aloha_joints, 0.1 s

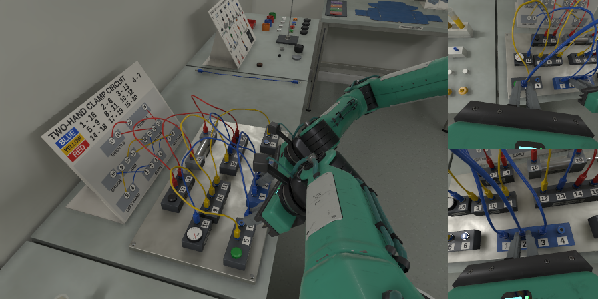R joints 44 31 -68 117 18 -87 66, 559 -80 68, 60 6 -80, 10 -100 0, 12. L joints 107 41 -122 131 46 -62 94, 533 141 183, 58 -12 -81, -19 -98 0, 12. Torso joints 664. Base. Camera 457 520 684, 26 -72 -65, -94 -33 -1
[1.867, 0.719, -2.137, 2.285, 0.794, -1.090, 1.640, 0.11, 0.760, 0.541, -1.192, 2.040, 0.323, -1.514, 1.153, 0.11, 0.664, 0.000, 0.000, 0.000]

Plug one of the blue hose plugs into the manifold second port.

[1.867, 0.719, -2.136, 2.282, 0.798, -1.088, 1.637, 0.00, 0.751, 0.538, -1.197, 2.019, 0.321, -1.496, 1.149, 0.00, 0.663, 0.000, 0.000, 0.000]
